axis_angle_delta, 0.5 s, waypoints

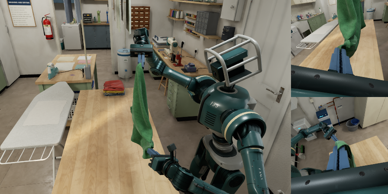R 476 -48 1489, 14 81 -57, 99 -17 0, 2. L 467 195 1180, 35 -92 -18, -88 -26 -39, 3. Base. Camera 622 845 1790, -17 -87 -46, -98 18 2

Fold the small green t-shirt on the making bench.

right position: -0.1 3.3 2.5; rotation: -0.89 0.17 -0.41 7.1; gripper: 0.0
left position: 0.0 -6.2 -4.5; rotation: -0.58 0.81 -0.08 16.4; gripper: 0.5
base: 0.0 0.0 0.0
